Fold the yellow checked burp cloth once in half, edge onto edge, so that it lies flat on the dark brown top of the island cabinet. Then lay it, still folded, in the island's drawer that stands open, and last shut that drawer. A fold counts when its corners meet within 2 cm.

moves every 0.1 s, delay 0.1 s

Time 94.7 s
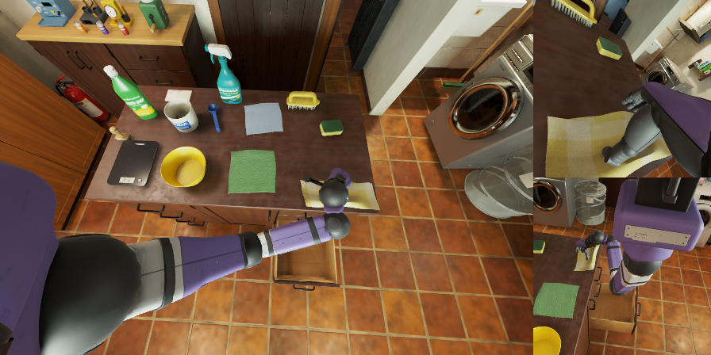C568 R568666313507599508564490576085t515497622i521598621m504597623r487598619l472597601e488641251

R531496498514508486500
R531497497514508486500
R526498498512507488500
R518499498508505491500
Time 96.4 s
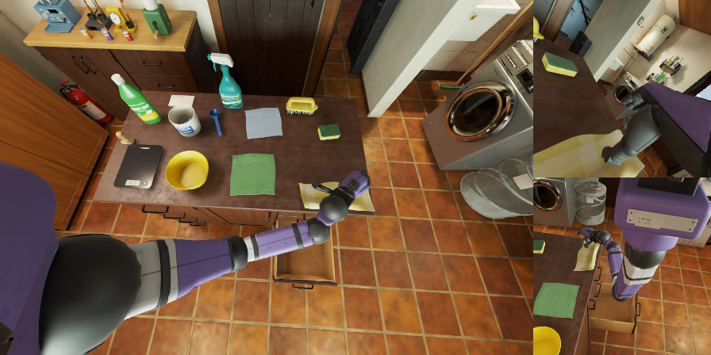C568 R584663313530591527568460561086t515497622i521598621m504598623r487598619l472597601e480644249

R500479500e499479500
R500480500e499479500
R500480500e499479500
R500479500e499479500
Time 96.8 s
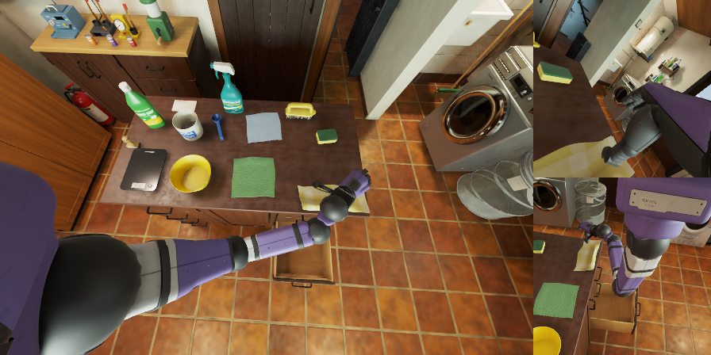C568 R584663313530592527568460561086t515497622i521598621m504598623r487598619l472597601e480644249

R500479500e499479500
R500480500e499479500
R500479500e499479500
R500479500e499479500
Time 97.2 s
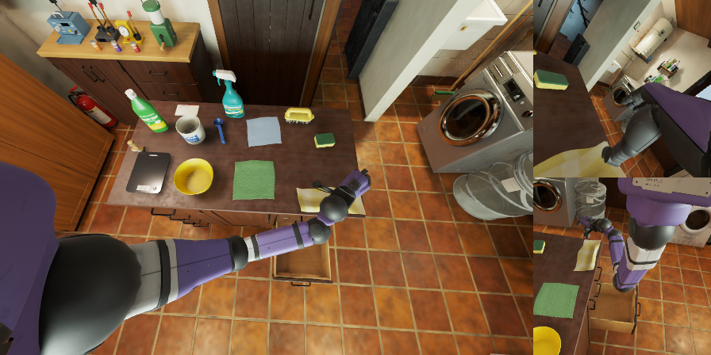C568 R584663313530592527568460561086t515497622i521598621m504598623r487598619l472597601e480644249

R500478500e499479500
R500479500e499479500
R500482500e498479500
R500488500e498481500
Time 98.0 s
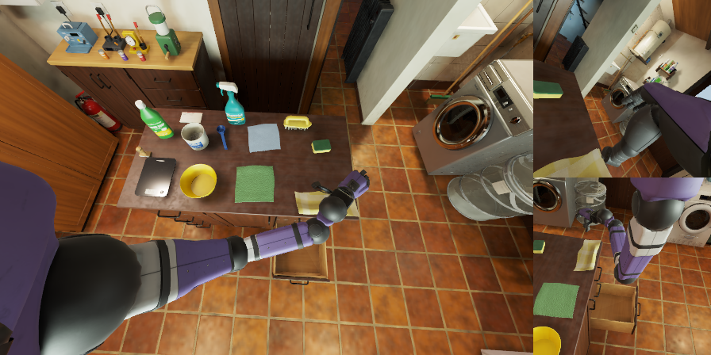C568 R584665313530592527568460561086t515497622i521598621m504598623r487598619l472597601e479644248

hold
R503507500500502501500t500502500i500498501m500498500r500497500l500498501
R508517500498505503500t500511500i500490502m500489500r500489500l501491504
R514528499497508506500t500512500i500489502m500488500r500488500l501490504
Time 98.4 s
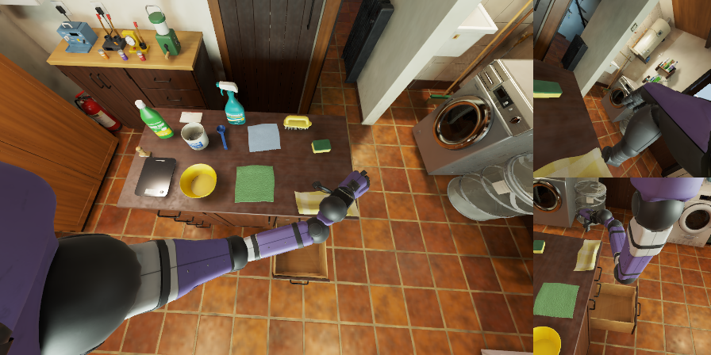C568 R585666313529592526570461560083t515498622i521596621m504597623r487597619l472596602e479644249

R518535498496510507500t500511500i500489501m500489500r500488500l500490504
R520540498495511508500t500508500i500493501r500495500l500496501
R521542499495511509500t500506500i500494500m500495500r500495500l500496501
R522542498495512509500t500502500i500499500m500499500l500497501
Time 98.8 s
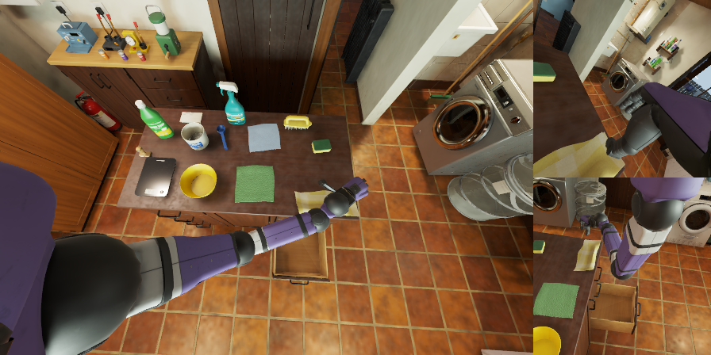C568 R592682312522596517581473551057t515512622i521584623m504584623r487584620l472585606e484643252

R522542498494512508500t500503500i500495500m500497500r500497500
R521541498494511508500t500498500i500499500m500497500l500499500
R520537498495510507500t500503500m500498500
R515528498496509505500t501518496i500492499m500494499
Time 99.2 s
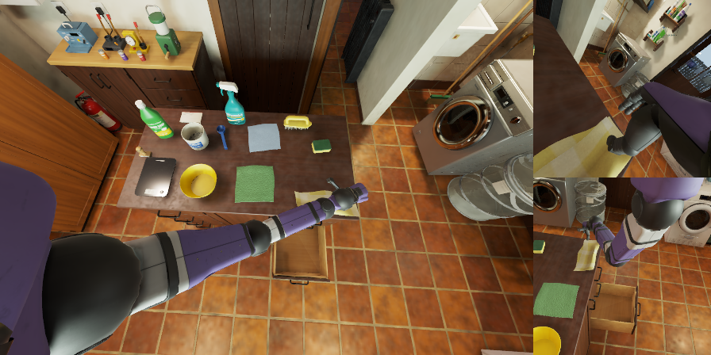C568 R602702310510599506592489537052t515514622i521580623m504581623r488581620l472582606e498634261

R510519500497506504500t500503500i500501500m500498500
R505510500t501513497i500494499m500495499
Rt499491501i500504500m500502500
hold
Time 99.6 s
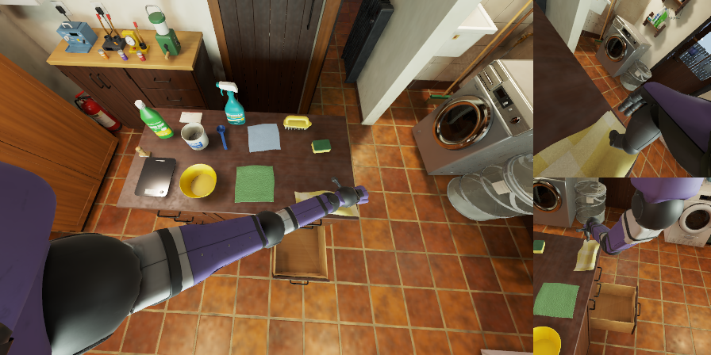C568 R604707310507600503594493533036t516525621i521576623m504577622r488581620l472582606e504630265

hold
hold
R499500500
B501500500
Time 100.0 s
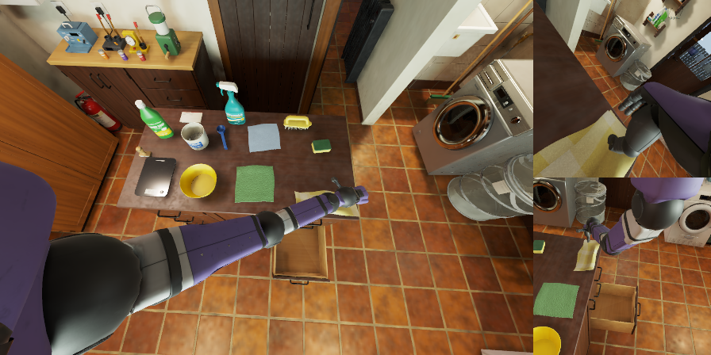C568 R604707310507600503594493533049t515516622i521580623m504579623r488581620l472582606e504630265

R498500500
R498500500 B502500500
R497501500 B503500500
R498499501 B504500500
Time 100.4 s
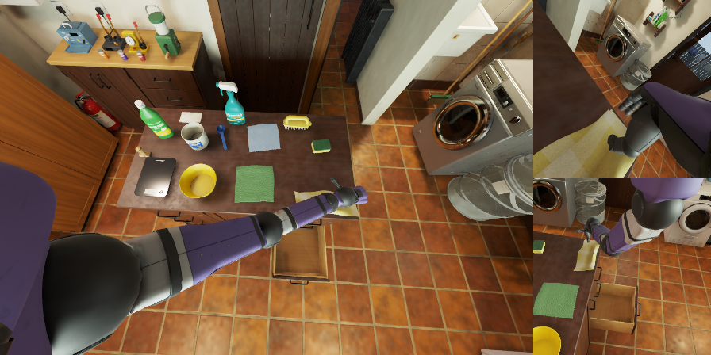C568 R603707310507600503594493533049t515516622i521580623m504580623r488581620l472582606e503631264

R497499501 B504500500
R495500500 B505500500
R494501500 B505500500
R494500501 B506500500
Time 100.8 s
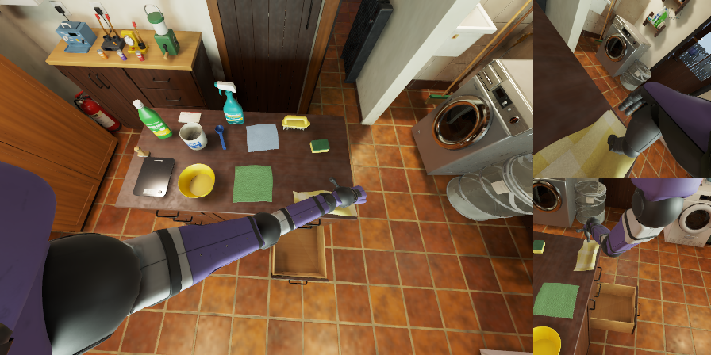C568 R602707310507600503594493533049t515516622i521580623m504580623r488581620l472582606e501632264

R493500501 B506500500
R494499500 B507500500
R492501500 B508500500
R492500501 B508500500
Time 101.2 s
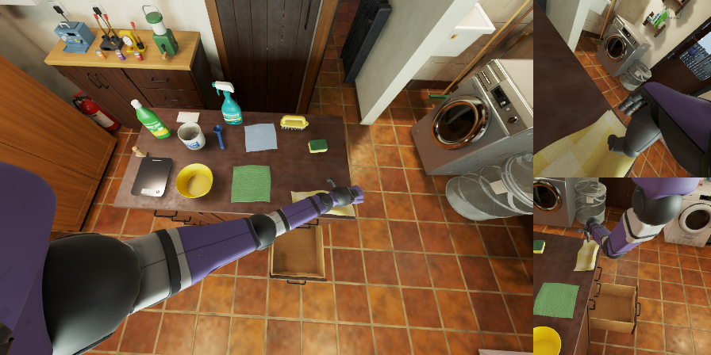C568 R599707310507600503594493533049t515516622i521580623m504580623r488581620l472582606e498634263

R492500501500501500500 B509500500
R491500500 B509500500
R491500500 B510500500
R489500501 B510500500
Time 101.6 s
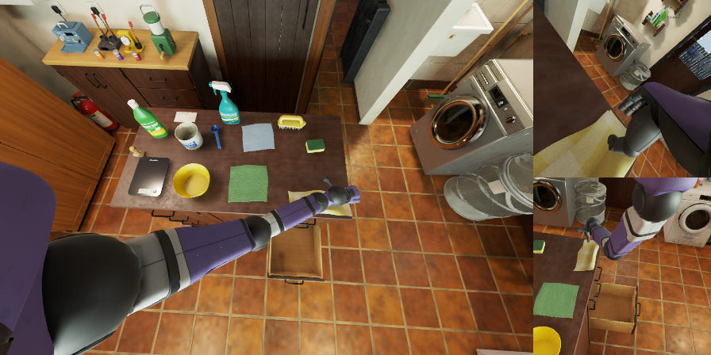C568 R595707310507600503595493532049t515516622i521580623m504580623r488581620l472582606e494636263

R489501501 B511500500
R489500501 B511500500
R489500500 B512500500
R487500501 B512500500
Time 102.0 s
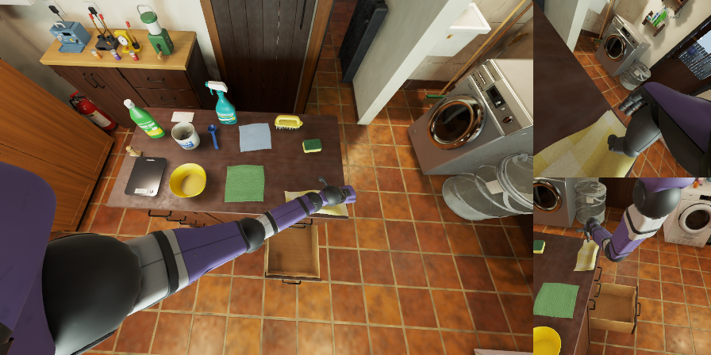C568 R591707311507600503595493532049t515516622i521580623m504580623r488581620l472582606e490638261

R487500501 B513500500
R487500501 B513500500
R487500500 B514500500
R486500501 B514500500
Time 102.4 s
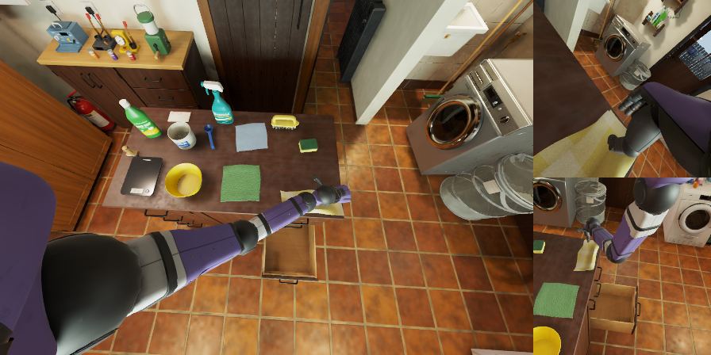C568 R584707311507600503594493532049t515516622i521580623m504580623r488581620l472582606e484641259

R486500501 B515500500
R486500501 B515500500
R485501501 B515500500
R484501501 B515500500
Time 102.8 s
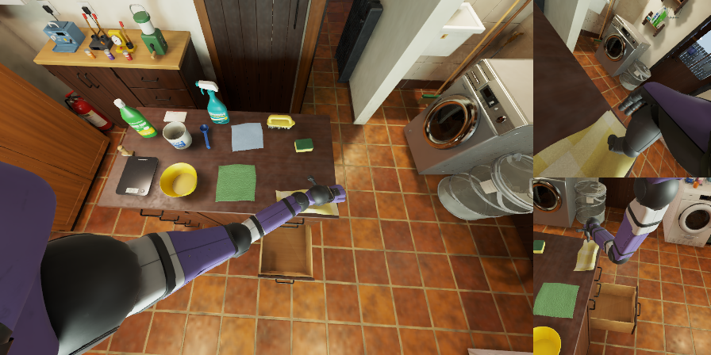C568 R579707311507600503594493532049t515516622i521580623m504580623r488581620l472582606e479643258

R484500501 B516500500
R484500501 B517500500
R484500501 B517500500
R484500501 B517500500
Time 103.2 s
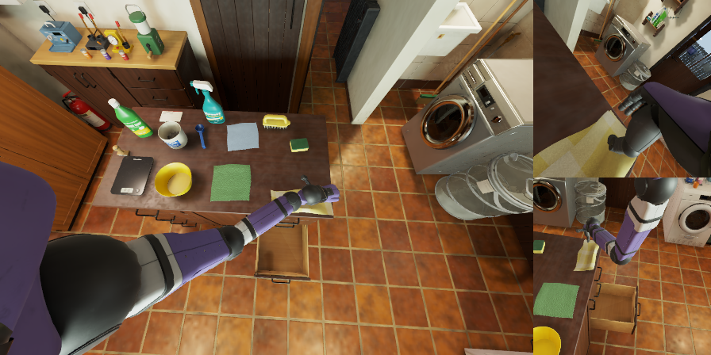C568 R572707312507600503594493532049t515516622i521580623m504580623r488581620l472582606e474645256

R483500501 B517500500
R483500501 B517500500
R483500501 B517500500
R483500501 B517500500
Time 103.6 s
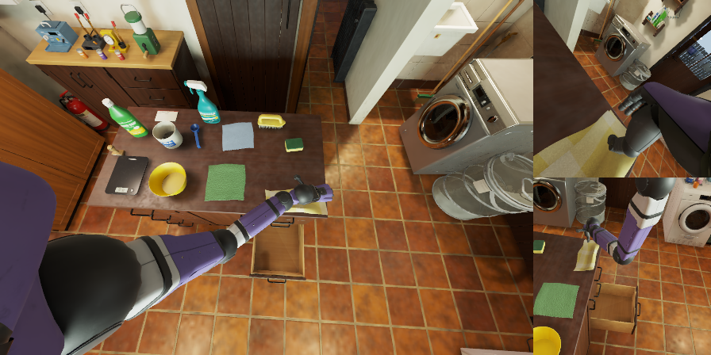C568 R565707312507600503594493532049t515516622i521580623m504580623r488581620l472582606e468646254

R482501501 B518500500
R482500501 B518500501
R483500501 B518500501
R482500501 B518500500
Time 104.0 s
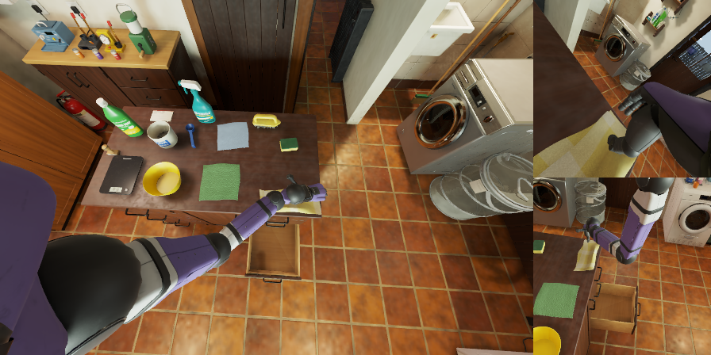C568 R558707312507600503594492532049t515516622i521580623m504580623r488581620l472582606e463647251

R482500501 B519500500
R482500501 B519500500
R482500502 B518500500
R481501501 B518500500
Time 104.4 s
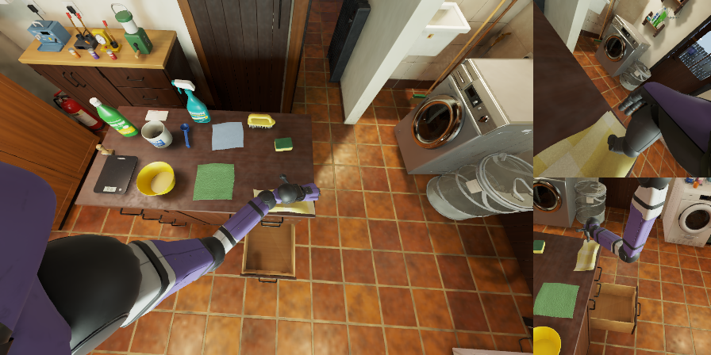C568 R549707313507600503594493532049t515516622i521580623m504580623r488581620l472582606e459648247

R482500501 B518500500
R482500501 B519500500
R482500502 B518500500
R483501501 B518500500
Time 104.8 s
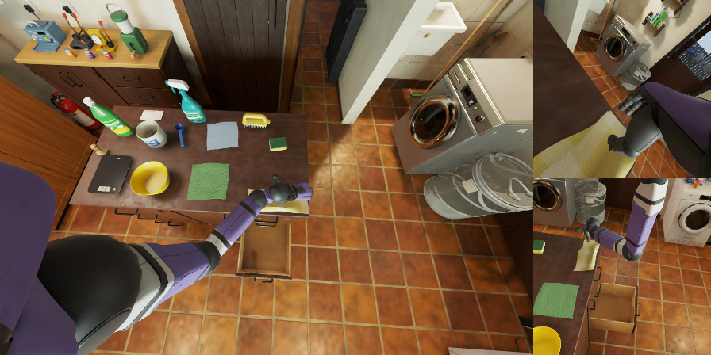C568 R543707313507600503595492532049t515516622i521580623m504580623r488581620l472582606e455648245

R482501501 B518500500
R483499501 B518500500
R482500501 B518500500
R482500501 B518500500
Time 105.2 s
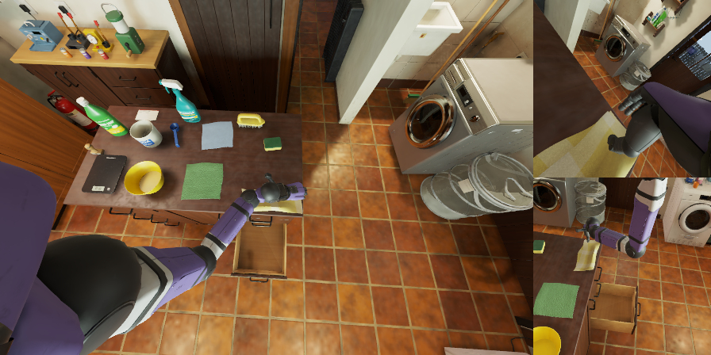C568 R535707314507600503595493532049t515516622i521580623m504580623r488581620l472582606e453648242

R483500501 B518500500
R483500501 B517500500
R483500501 B517500500
R484500502 B517500500
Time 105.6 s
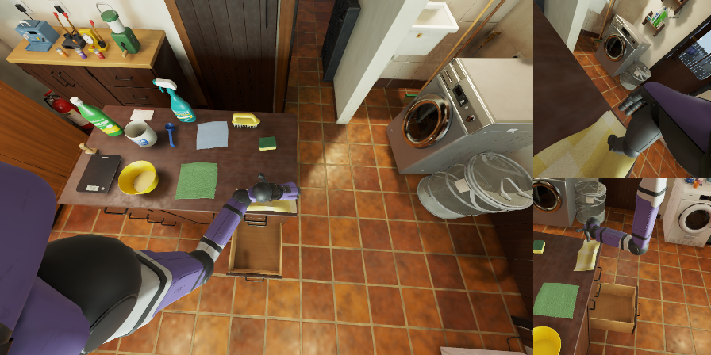C568 R527707314507600503595492532049t515516622i521580623m504580623r488581620l472582606e452648238

R484501501 B517500500
R484500501 B516500500
R484500500 B516500500
R485500501 B515500500
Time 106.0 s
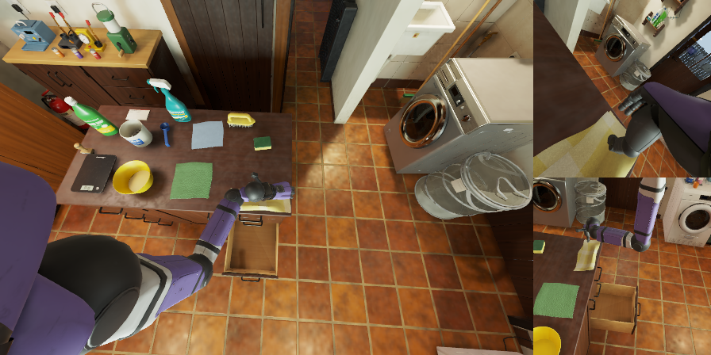C568 R521707314507600503595493532049t515516622i521580623m504580623r488581620l472582606e451648236

R485500501 B515500500
R485500501 B515500500
R486500500 B515500500
R486500501 B514500500
